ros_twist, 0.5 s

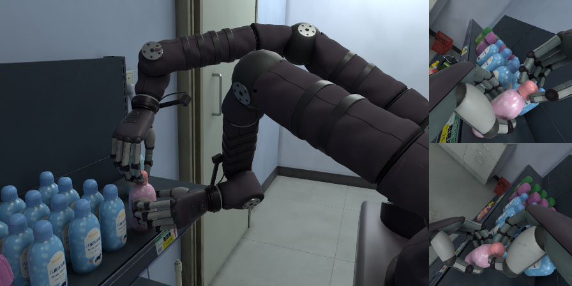R 658 8 1058, 0 0 -100, -9 100 0, 21, tips 15 22 139, 21 58 140, 4 59 141, -12 53 136, -27 55 121. L 658 9 995, 99 10 -10, 10 -99 0, 45, tips 15 -10 140, 21 -69 140, 4 -70 141, -12 -69 136, -27 -67 121. Camera 198 658 1353, 38 -89 -27, -92 -40 0

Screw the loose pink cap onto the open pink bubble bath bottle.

right_twist: {linear: {x: 0.003, y: 0.005, z: -0.003}, angular: {x: -0.02, y: 0.00, z: -1.65}}
right_gripper: {position: 0.006}
right_thumb: {thumb_x: 0.000, thumb_y: 0.000, thumb_z: 0.000}
right_index: {index_x: 0.000, index_y: 0.000, index_z: 0.000}
right_middle: {middle_x: 0.000, middle_y: 0.000, middle_z: 0.000}
right_ring: {ring_x: 0.000, ring_y: 0.000, ring_z: 0.000}
right_little: {little_x: 0.000, little_y: 0.000, little_z: 0.000}
left_twist: {linear: {x: 0.000, y: 0.000, z: 0.000}, angular: {x: 0.00, y: 0.00, z: 0.00}}
left_gripper: {position: 0.030}
left_thumb: {thumb_x: 0.000, thumb_y: 0.000, thumb_z: 0.000}
left_index: {index_x: 0.000, index_y: 0.000, index_z: 0.000}
left_middle: {middle_x: 0.000, middle_y: 0.000, middle_z: 0.000}
left_ring: {ring_x: 0.000, ring_y: 0.000, ring_z: 0.000}
left_little: {little_x: 0.000, little_y: 0.000, little_z: 0.000}
